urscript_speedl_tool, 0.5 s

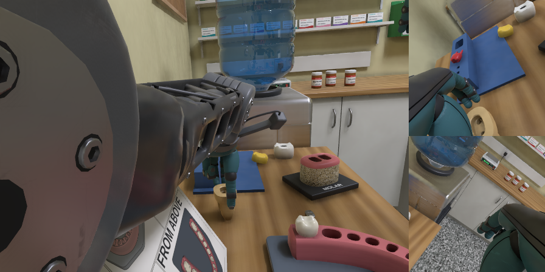R 436 -21 575, 0 100 0, 7 0 100, 96, tips 15 -12 123, 21 106 124, 4 106 125, -13 107 122. L 21 264 487, 0 100 0, 16 0 -99, 76, tips 15 -1 124, 24 -92 125, 7 -92 125, -10 -40 66. Base. Camera 323, -2 29 96, 100 8 0

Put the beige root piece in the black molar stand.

speedl(in_tool([0.000, 0.000, 0.000, 0.00, 0.00, 0.00]), a=5) # right
rq_move(0) # right
set_thumb([0.000, 0.000, 0.000]) # right
set_index([0.000, 0.000, 0.000]) # right
set_middle([0.000, 0.000, 0.000]) # right
set_ring([0.000, 0.000, 0.000]) # right
speedl(in_tool([-0.001, 0.003, 0.000, 0.00, 0.00, 0.00]), a=5) # left
rq_move(105) # left
set_thumb([0.000, -0.018, 0.000]) # left
set_index([0.000, 0.023, -0.001]) # left
set_middle([-0.001, 0.018, 0.000]) # left
set_ring([0.000, 0.000, 0.000]) # left
set_base([0.000, 0.000, 0.000])
